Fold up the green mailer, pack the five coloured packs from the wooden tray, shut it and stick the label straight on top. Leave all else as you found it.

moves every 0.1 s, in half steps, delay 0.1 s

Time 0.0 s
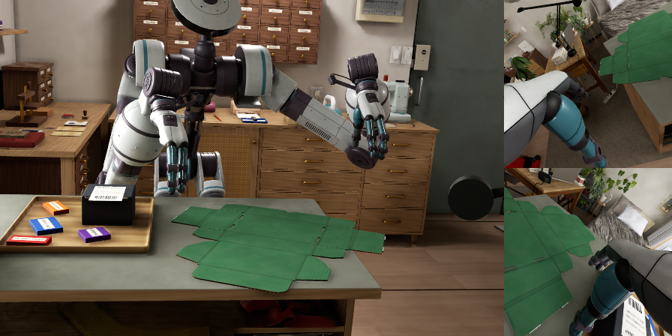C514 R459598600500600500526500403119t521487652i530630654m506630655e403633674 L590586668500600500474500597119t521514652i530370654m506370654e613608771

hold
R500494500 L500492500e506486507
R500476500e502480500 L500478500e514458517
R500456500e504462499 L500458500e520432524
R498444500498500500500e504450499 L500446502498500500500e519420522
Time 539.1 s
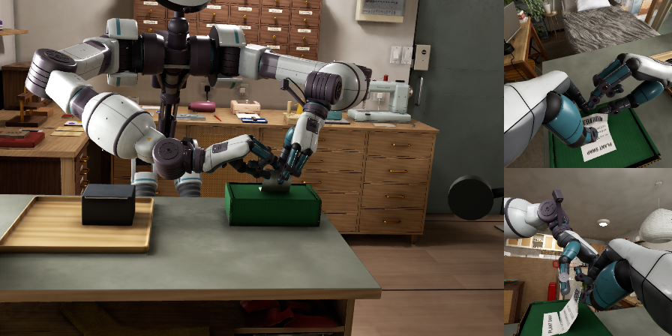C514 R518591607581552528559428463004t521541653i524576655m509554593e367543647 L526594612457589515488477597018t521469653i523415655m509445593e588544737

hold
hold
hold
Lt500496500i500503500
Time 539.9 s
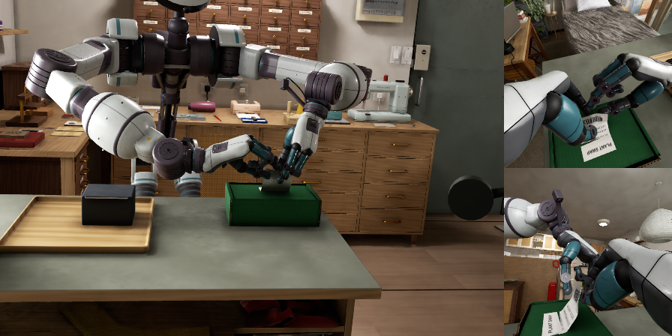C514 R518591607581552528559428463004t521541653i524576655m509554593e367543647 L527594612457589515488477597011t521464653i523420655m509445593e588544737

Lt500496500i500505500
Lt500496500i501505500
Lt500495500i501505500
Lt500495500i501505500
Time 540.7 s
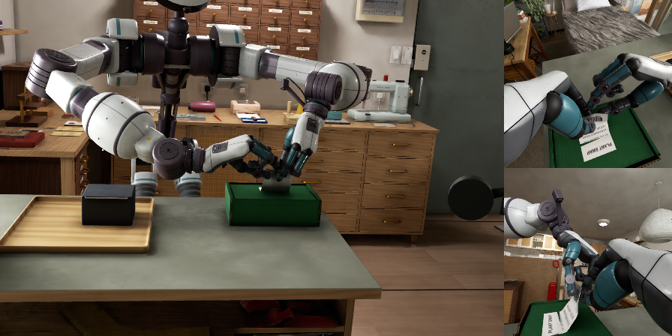C514 R518591607581552528559428463004t521541653i524576655m509554593e367543647 L527594612457589515488477597000t522453653i524431655m508445593e588545737

Lt500499500
Lt501491497i502510497m500500498
Lt502483493i503518492m500501496
Li503516493
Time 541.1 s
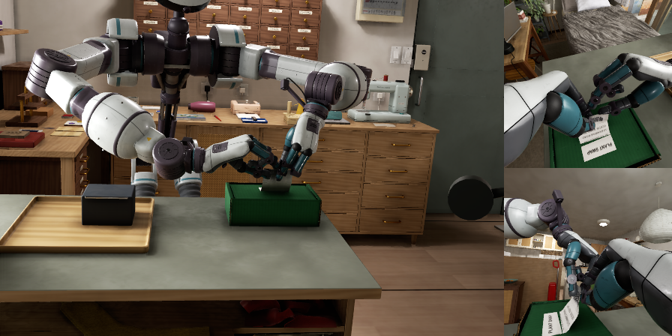C514 R518591607581552528559428463003t521541653i524575655m509554593e367543647 L527594612457589515487477597000t522450653i525433655m508445591e588545737

Lt501482493i503519492m500500496
Lt502479492i504522491m500500496
Lt503477491i505525489m500500496
R491500498e496492501 Lt503473489i505528487m500500496
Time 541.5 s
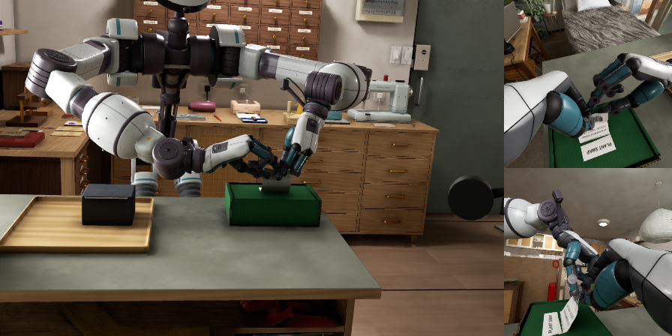C514 R518591607581552528559428463003t521541653i524575655m509554593e367543647 L527594612457589515487477597000t522449652i525434655m509446586e588545737

R474498493e482488502 Lt503470486i506531484m500500496
R461498492502504502500e464486506 Lt504469485i507532483m500500496
R460502494508510507500 Lm500500496
R472498502511518512500 Li506532483
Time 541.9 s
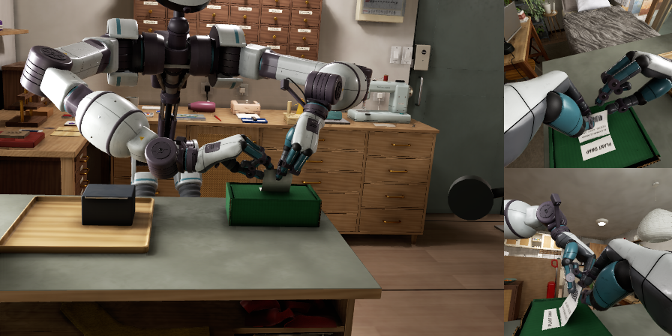C514 R512591606581553526559430460004t521541653i524576655m509554593e362541648 L527594611457589515487477597000t522448652i525434655m509446581e588544737

R485502507514524517500 Lm500499498
R494506511516528519500
R497506513516528519500
R497508513517528521500
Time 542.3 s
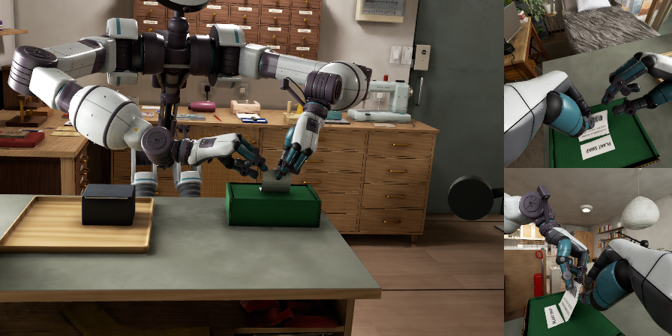C514 R510592607578560518558443442004t521541653i524576655m509554593e352544651 L527594612457589515487477597000t522448652i525434655m509445579e588544737

R497506513517528521500
R495506513517528521500e479626533
R492506510516528519500e496604528
R495504507516530517500
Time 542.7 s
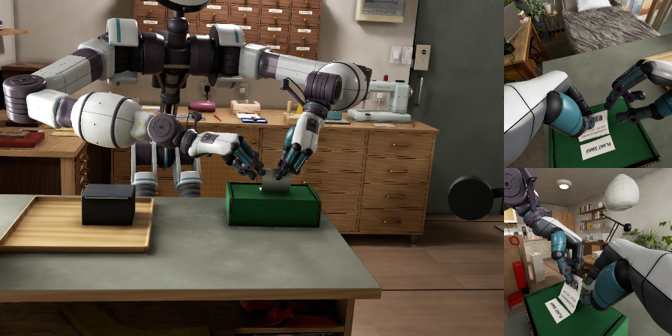C514 R509593609571570512552460425004t521541653i524576655m509554593e347566656 L527594612457589515487477597000t522448652i525434655m509445579e588544737

R498508511516530519500
R500504510516530519500
R500504510516528519500
R500506510517528521500
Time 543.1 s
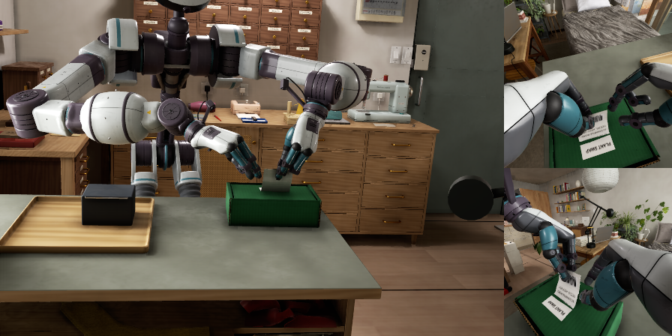C514 R507595611563577507539476411004t521541653i524576655m509554593e350573657 L527594612457589515487477597000t522448652i525434655m509445579e588544737

R500504508517528521500
R502506510517528521500
R500508510517528521500e543478483
R503510514514526519500
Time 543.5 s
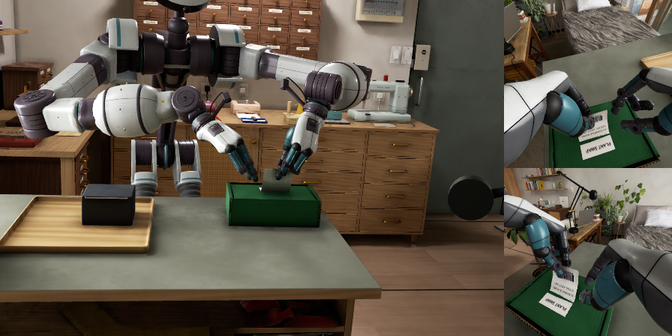C514 R506597613553584506523492403004t521541653i524576655m509554593e358571655 L527594612457589515487477597000t522448652i525434655m509445579e588544737

R505514515512522518500
R510524518509514512500
R512528516504506507500
R509532512
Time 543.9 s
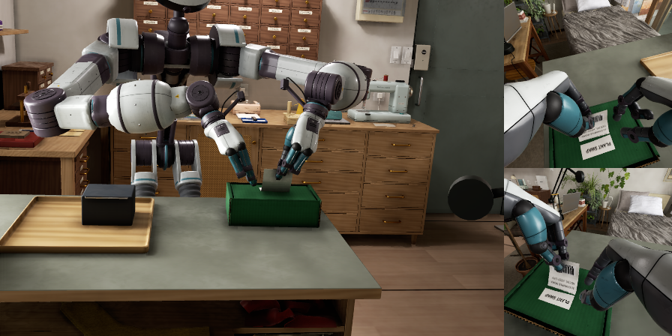C514 R507601616547588506512500401004t521541653i524576655m509554593e364571654 L527594612457589515487477597000t522448652i525434655m509445579e588544736

R506530507
R502522502
hold
hold
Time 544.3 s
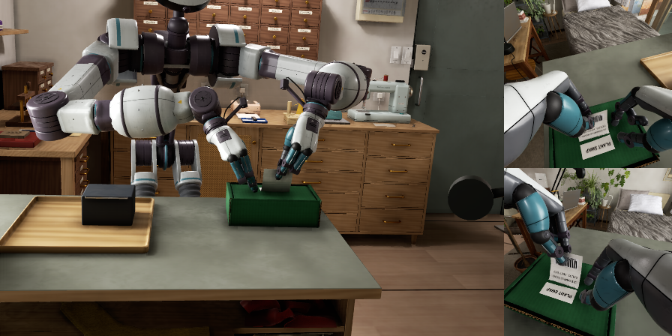C514 R508604617547588506513500401003t522541653i524576655m509554593e365573654 L527594612457589515487477597000t522448652i525434655m509445579e588544737

R502512500
hold
R502514500t499499500i500499500
R502518498
